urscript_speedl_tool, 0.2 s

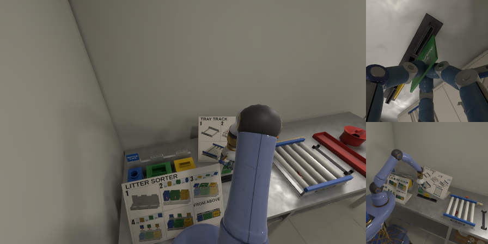R 245 703 514, 0 100 0, -24 0 97, 0, tips 0 -10 144, 2 3 144, -8 3 143. Base. Camera 828, 0 61 79, 100 0 0

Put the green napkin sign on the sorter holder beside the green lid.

speedl(in_tool([-0.003, 0.053, -0.122, 0.00, 0.00, 0.00]), a=5)
rq_move(224)
set_thumb([0.000, 0.000, 0.000])
set_index([0.000, 0.000, 0.000])
set_middle([0.000, 0.000, 0.000])
set_base([0.000, 0.000, 0.00])
